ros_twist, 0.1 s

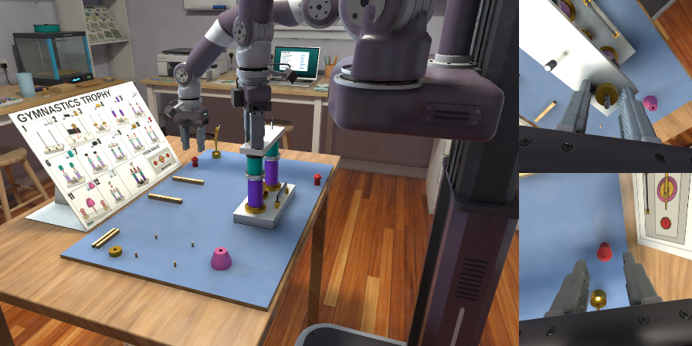R 602 -187 76, 0 0 -100, 100 -1 0, 42. L 311 54 207, 0 0 -100, -58 81 0, 35. Base. Camera 41 790 471, 30 -86 -40, -94 -33 0

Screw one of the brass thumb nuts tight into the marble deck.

right_twist: {linear: {x: 0.000, y: 0.000, z: 0.000}, angular: {x: 0.00, y: 0.00, z: 0.00}}
right_gripper: {position: 0.042}
left_twist: {linear: {x: -0.001, y: -0.001, z: 0.008}, angular: {x: 0.00, y: 0.01, z: 1.96}}
left_gripper: {position: 0.035}
cmd_vel: {linear: {x: 0.000, y: 0.000}, angular: {z: 0.00}}
